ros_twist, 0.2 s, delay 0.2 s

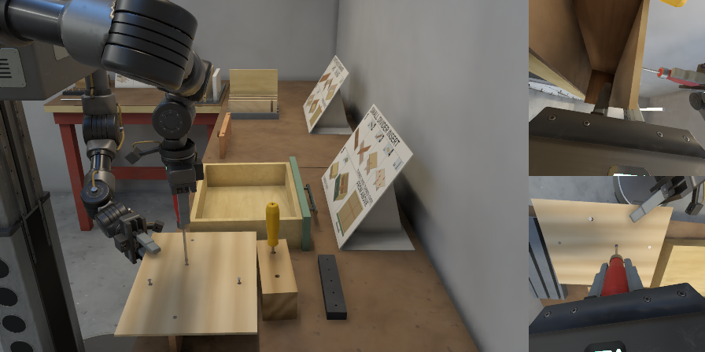R 382 -208 1015, 0 0 -100, -31 95 0, 27. L 302 -172 888, 68 -73 0, 0 0 100, 22. Base. Camera 560 -994 1469, -2 91 -42, 100 2 0

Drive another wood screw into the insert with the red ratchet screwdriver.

right_twist: {linear: {x: -0.001, y: 0.003, z: 0.004}, angular: {x: 0.01, y: 0.00, z: 2.17}}
right_gripper: {position: 0.000}
left_twist: {linear: {x: 0.000, y: 0.000, z: 0.000}, angular: {x: 0.00, y: 0.00, z: 0.00}}
left_gripper: {position: 0.022}
cmd_vel: {linear: {x: 0.000, y: 0.000}, angular: {z: 0.00}}
